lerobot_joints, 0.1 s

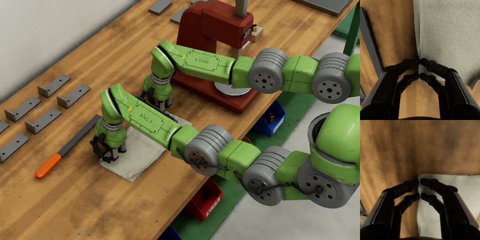R joints -12 59 8 21 151 90 -15, 744 -67 21, 22 1 -98, -97 -2 -22, 0, tips 18 -8 145, 18 8 144, -18 8 144, -18 -7 145. L joints -3 48 19 26 28 -96 32, 740 165 21, 22 0 -98, -98 0 -22, 0, tips 18 8 145, 18 -7 145, -18 -9 145, -18 7 145. Torso joints 748. Camera -56 958 1287, 39 -58 -71, -82 -57 2
{"right_j1.pos": -12.1, "right_j2.pos": 59.2, "right_j3.pos": 7.9, "right_j4.pos": 20.9, "right_j5.pos": 151.2, "right_j6.pos": 89.5, "right_j7.pos": -15.0, "right_grip.pos": 0, "right_thumb_x.pos": 18.3, "right_thumb_y.pos": -8.1, "right_thumb_z.pos": 144.5, "right_index_x.pos": 18.4, "right_index_y.pos": 7.8, "right_index_z.pos": 144.2, "right_middle_x.pos": -18.4, "right_middle_y.pos": 8.1, "right_middle_z.pos": 144.3, "right_ring_x.pos": -18.4, "right_ring_y.pos": -7.2, "right_ring_z.pos": 144.6, "left_j1.pos": -3.2, "left_j2.pos": 48.2, "left_j3.pos": 18.7, "left_j4.pos": 26.1, "left_j5.pos": 28.0, "left_j6.pos": -95.9, "left_j7.pos": 32.4, "left_grip.pos": 0, "left_thumb_x.pos": 18.5, "left_thumb_y.pos": 7.7, "left_thumb_z.pos": 145.0, "left_index_x.pos": 18.4, "left_index_y.pos": -6.7, "left_index_z.pos": 144.6, "left_middle_x.pos": -18.4, "left_middle_y.pos": -8.5, "left_middle_z.pos": 145.3, "left_ring_x.pos": -18.4, "left_ring_y.pos": 7.2, "left_ring_z.pos": 144.7, "t1.pos": 748.2}

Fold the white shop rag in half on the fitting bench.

{"right_j1.pos": -12.1, "right_j2.pos": 60.4, "right_j3.pos": 6.6, "right_j4.pos": 20.4, "right_j5.pos": 151.7, "right_j6.pos": 88.3, "right_j7.pos": -14.4, "right_grip.pos": 0, "right_thumb_x.pos": 18.3, "right_thumb_y.pos": -2.9, "right_thumb_z.pos": 142.3, "right_index_x.pos": 18.4, "right_index_y.pos": 0.1, "right_index_z.pos": 141.0, "right_middle_x.pos": -18.4, "right_middle_y.pos": -0.5, "right_middle_z.pos": 140.6, "right_ring_x.pos": -18.4, "right_ring_y.pos": 1.0, "right_ring_z.pos": 141.0, "left_j1.pos": -3.3, "left_j2.pos": 48.7, "left_j3.pos": 18.2, "left_j4.pos": 25.9, "left_j5.pos": 27.5, "left_j6.pos": -95.2, "left_j7.pos": 32.3, "left_grip.pos": 0, "left_thumb_x.pos": 18.4, "left_thumb_y.pos": 1.1, "left_thumb_z.pos": 142.0, "left_index_x.pos": 18.4, "left_index_y.pos": 1.2, "left_index_z.pos": 141.2, "left_middle_x.pos": -18.4, "left_middle_y.pos": 1.8, "left_middle_z.pos": 140.9, "left_ring_x.pos": -18.4, "left_ring_y.pos": -1.8, "left_ring_z.pos": 140.8, "t1.pos": 748.1}
